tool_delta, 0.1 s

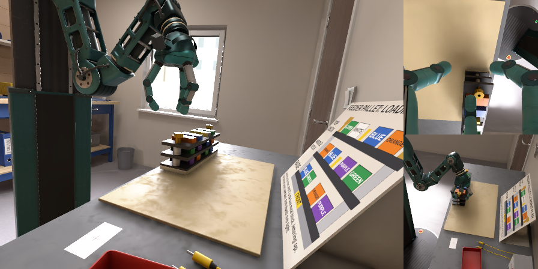R -65 27 497, 0 100 0, -69 0 73, 64, tips 0 -40 153, 35 20 153, -35 20 153. Base. Camera 235, 2 17 98, 99 -10 0

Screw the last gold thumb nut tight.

done
